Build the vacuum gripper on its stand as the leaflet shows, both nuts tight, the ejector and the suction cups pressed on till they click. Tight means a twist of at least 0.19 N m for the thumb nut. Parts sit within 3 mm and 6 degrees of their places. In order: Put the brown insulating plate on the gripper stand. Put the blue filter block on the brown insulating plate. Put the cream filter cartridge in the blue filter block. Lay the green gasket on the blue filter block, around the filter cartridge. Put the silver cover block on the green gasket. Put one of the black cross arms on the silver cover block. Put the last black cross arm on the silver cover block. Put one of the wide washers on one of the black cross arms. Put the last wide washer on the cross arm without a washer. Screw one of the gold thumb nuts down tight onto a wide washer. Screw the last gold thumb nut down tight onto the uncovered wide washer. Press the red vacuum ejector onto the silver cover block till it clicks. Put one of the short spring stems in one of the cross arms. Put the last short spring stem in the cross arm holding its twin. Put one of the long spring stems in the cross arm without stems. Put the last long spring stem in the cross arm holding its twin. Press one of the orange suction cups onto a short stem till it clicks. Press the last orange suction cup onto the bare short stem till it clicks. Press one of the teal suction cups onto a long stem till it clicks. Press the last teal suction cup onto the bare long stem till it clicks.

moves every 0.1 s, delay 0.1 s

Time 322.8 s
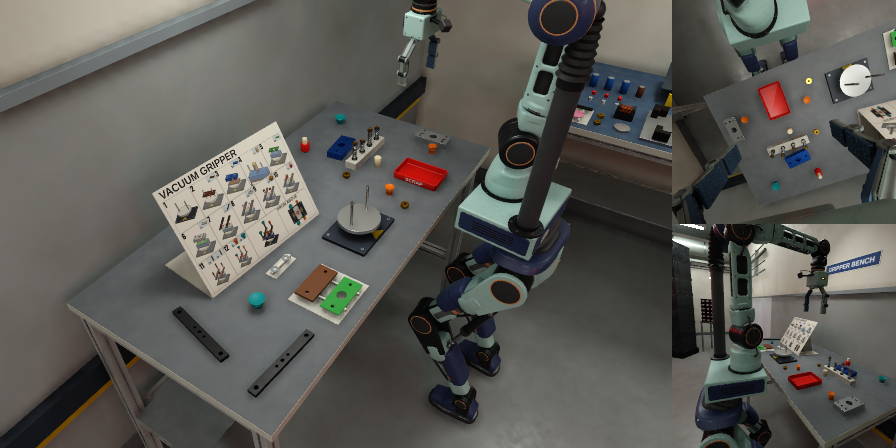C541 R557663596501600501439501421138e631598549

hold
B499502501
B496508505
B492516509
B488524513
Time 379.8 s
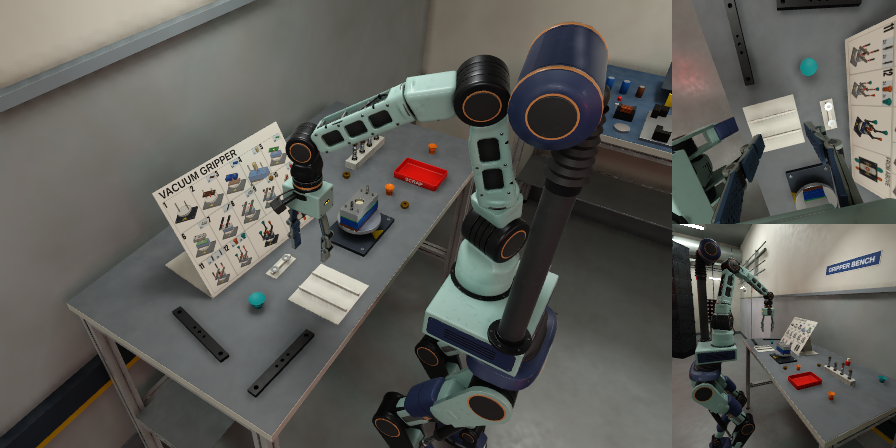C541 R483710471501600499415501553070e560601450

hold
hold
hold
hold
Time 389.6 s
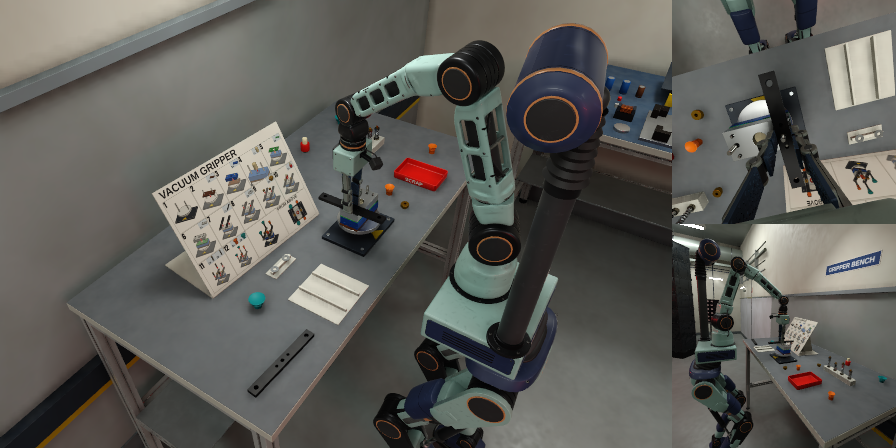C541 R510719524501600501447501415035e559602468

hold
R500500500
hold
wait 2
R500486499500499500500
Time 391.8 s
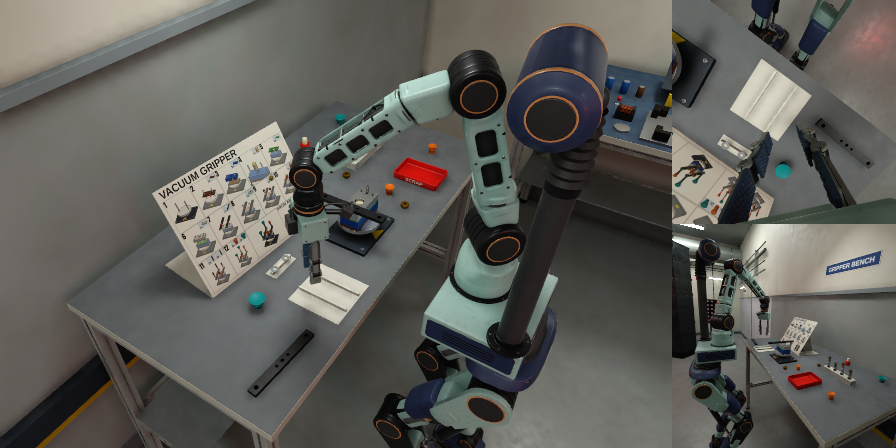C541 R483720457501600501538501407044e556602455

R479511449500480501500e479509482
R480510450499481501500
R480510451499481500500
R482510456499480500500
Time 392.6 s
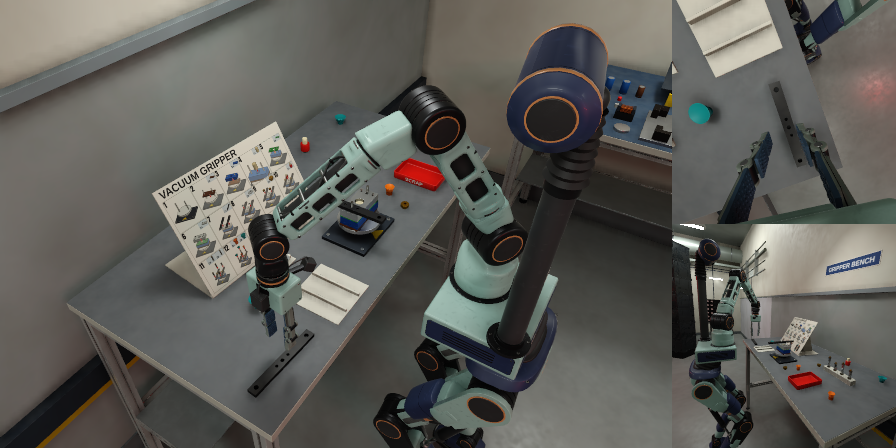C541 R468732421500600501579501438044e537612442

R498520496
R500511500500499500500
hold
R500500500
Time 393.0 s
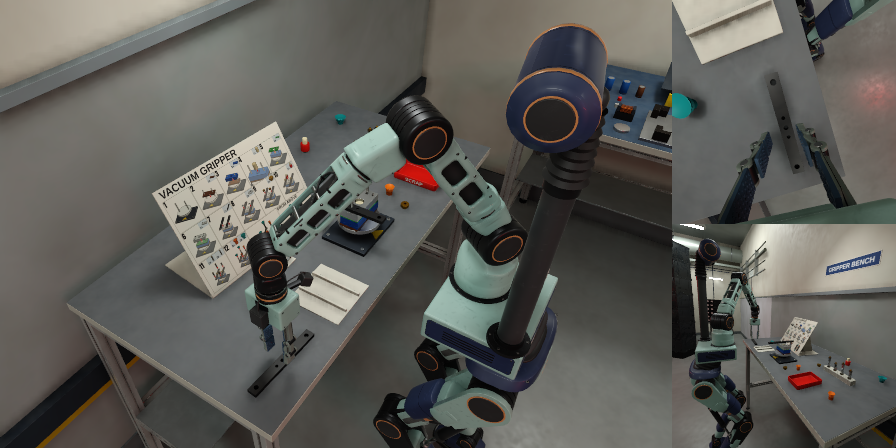C541 R468738420500600501580501440044e534614441

hold
R500502500
R502509500
R505517499
R504518500
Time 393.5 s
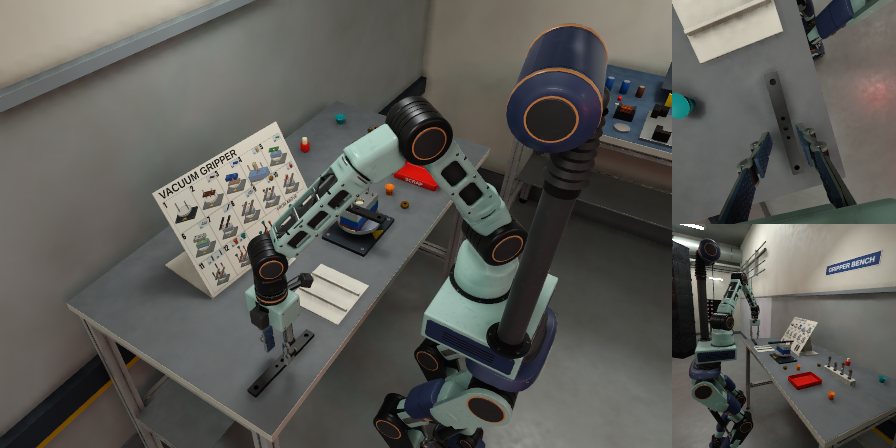C541 R468740420500600501580501440044e533615441

R501514500
R500508500
hold
hold
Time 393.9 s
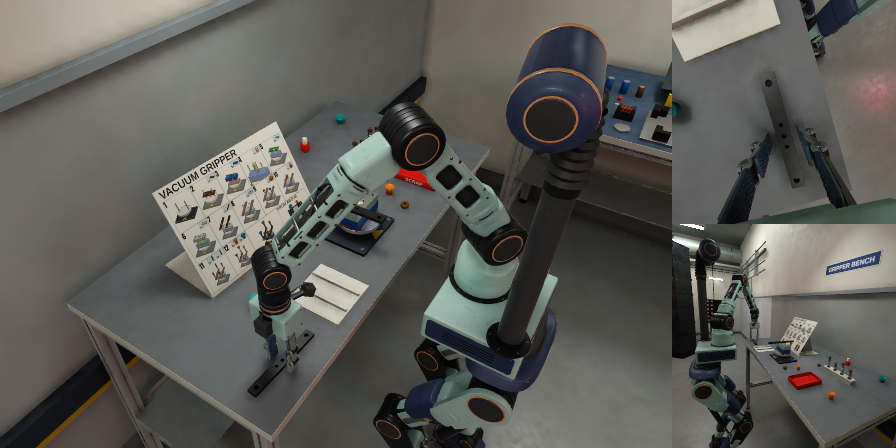C541 R469746420500600501580501440044e531617440

R500500500500500500460
R500500500500500500460
R500500500500500500460
R500500500500500500463
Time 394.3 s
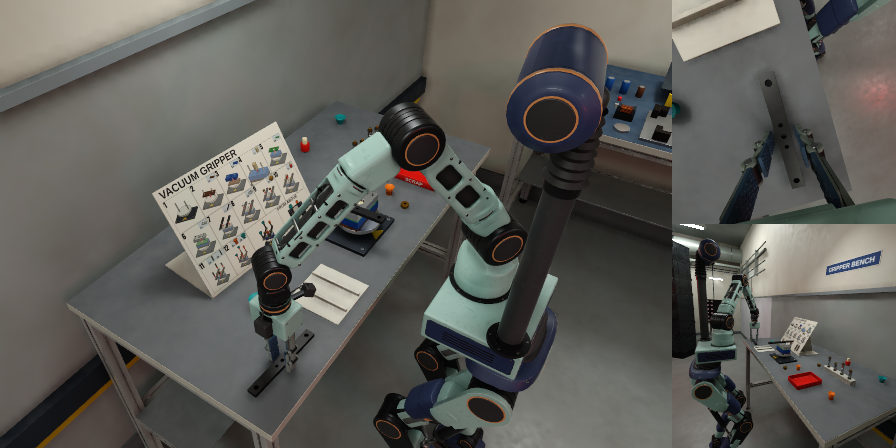C541 R469746420500600501580501440024e531617440

hold
hold
hold
hold
R501487503500502500500
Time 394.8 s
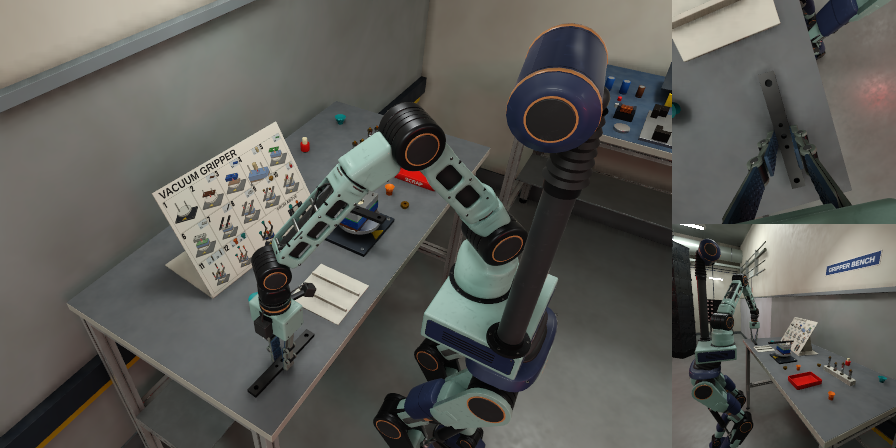C541 R469746420500600501580501440023e531617440

R502476507500503500500
R506474514500506500500
R510481522500510500500
R514484534500514500500
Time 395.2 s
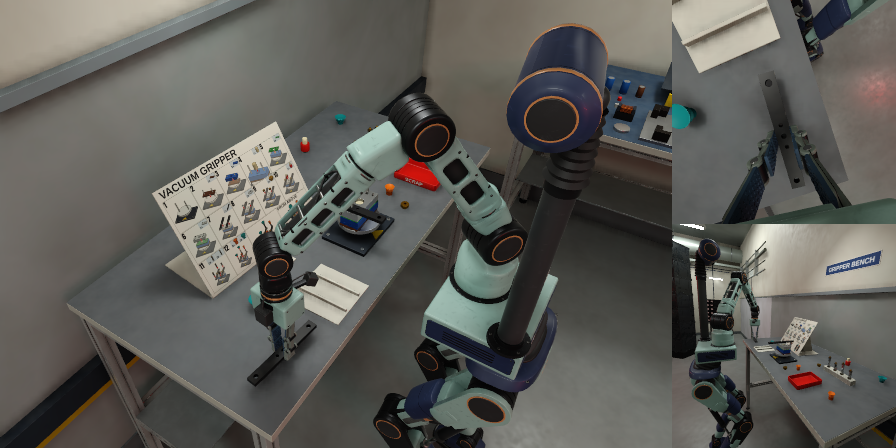C541 R471737424499600501576501435023e538611444

R518484544500515500500
R520484547500516500500
R520486546500516499500
R520486546501515499500
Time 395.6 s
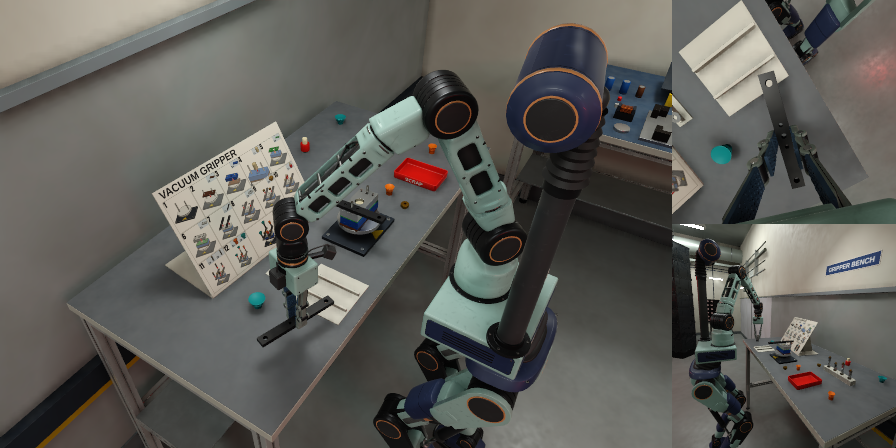C541 R479730443499600500558501419023e549605452

R520485548501516499500
R520486547500516499500
R520488547500515499500
R519488547501515500500
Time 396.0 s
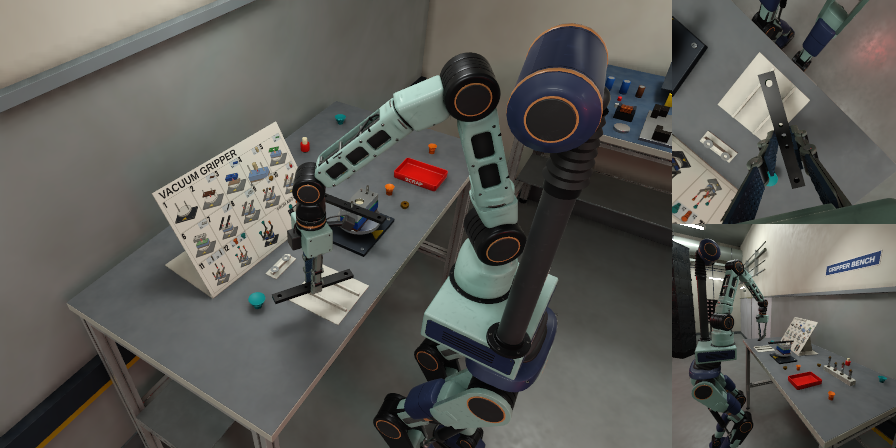C541 R488724464500600500537500407023e559601458

R519486546501516500500
R519486545501516499500
R519486546501516499500
R518485546500516499500
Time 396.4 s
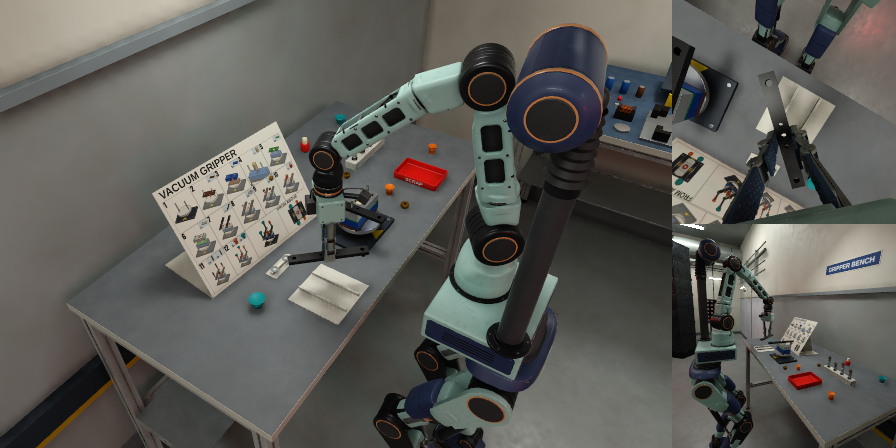C541 R497718484500600501514501401023e567599461

R517485546500515500500
R518487547501515500500
R521487548501516500500
R521487548501516499500
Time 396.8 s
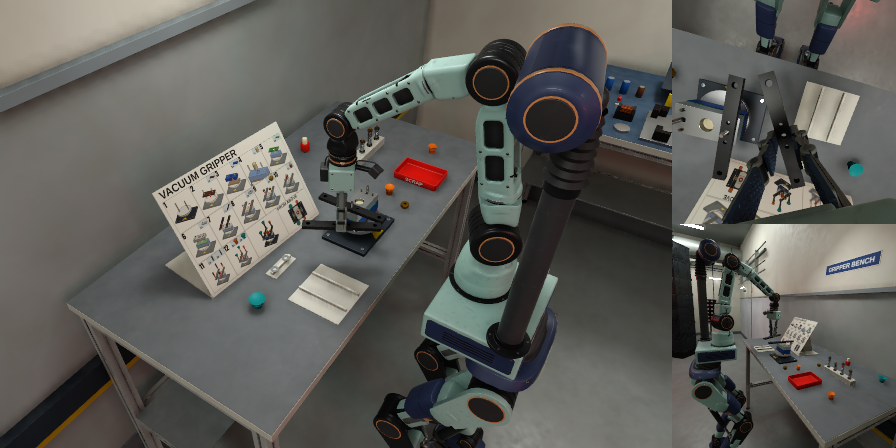C541 R505712504500600500490500400023e570599464

R520486548501516499500
R518486547501516500500
R518486545500515500500e490502506
R517488540500516500500
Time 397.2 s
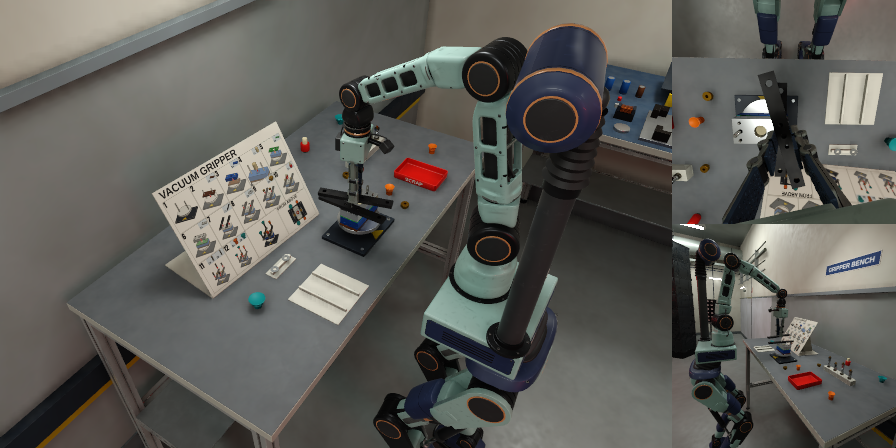C541 R514706525500600500466500406023e568599467

R514492534501515499500
R512501527501511499500
R509510520501507500500
R505516512501504500500
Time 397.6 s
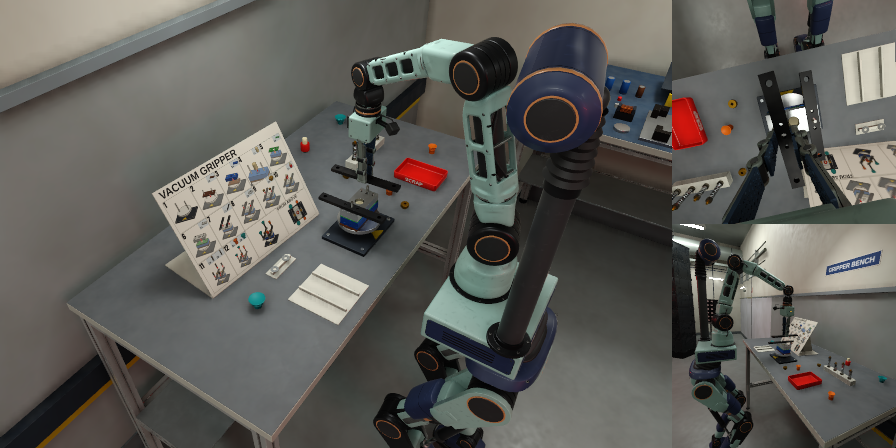C541 R520705539501600500449500414023e562601471

R502516505
R500510500
hold
hold
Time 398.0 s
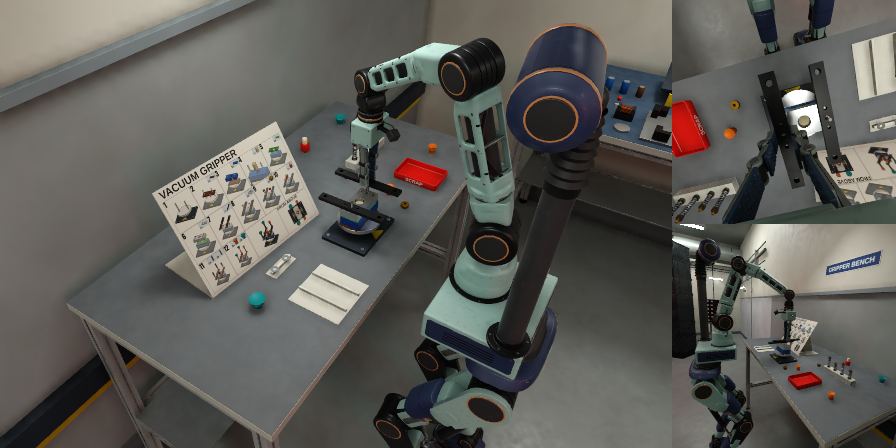C541 R521710541501600501447501415023e560602472

hold
R500501501
R500503501500501500500
R500505501
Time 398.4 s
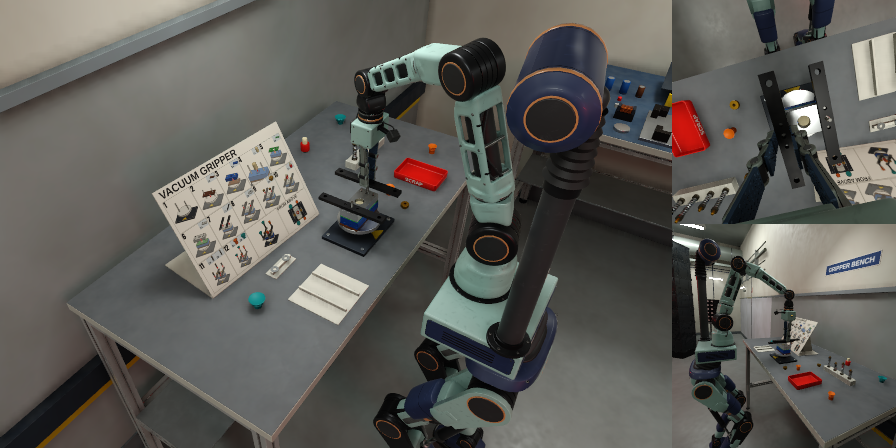C541 R521711541501600501447501415023e560602472

R500505501
R501505500
R501506499
hold
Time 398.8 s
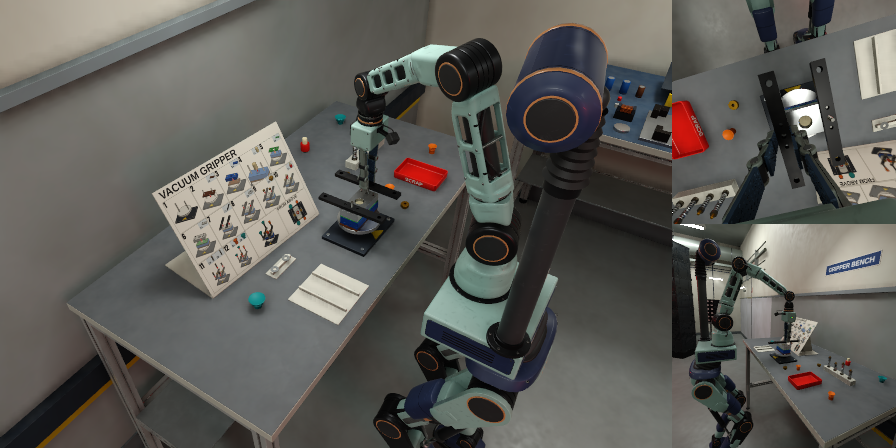C541 R521712541501600501446501416023e559602473

hold
R501500499
R501495499
R501492500
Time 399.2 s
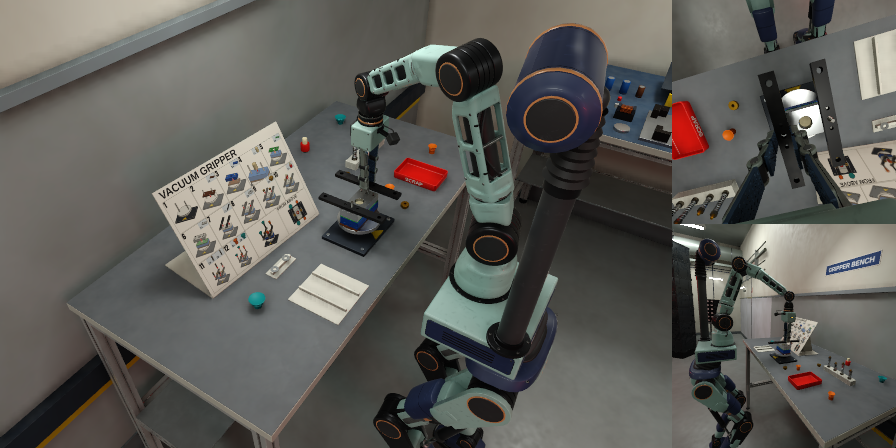C541 R521712541501600501446501416023e560602473

R500492500
hold
R500501500
R500503500
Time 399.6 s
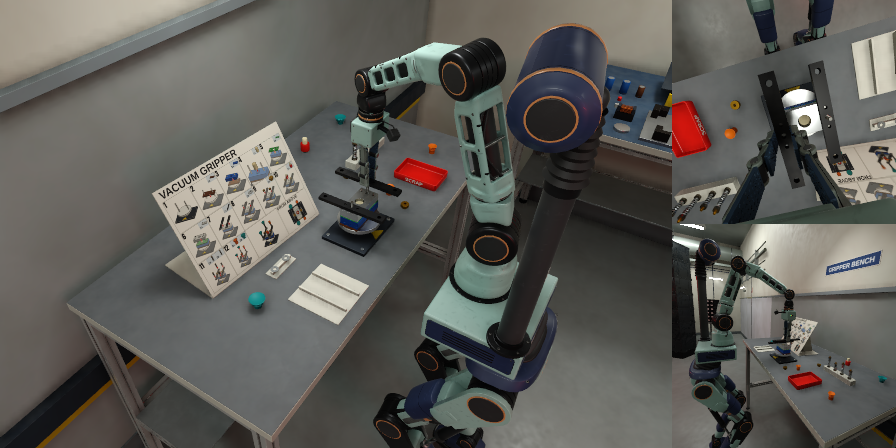C541 R521710541501600501446501416023e560602472

R500503500
hold
hold
hold
R501501500500499500500
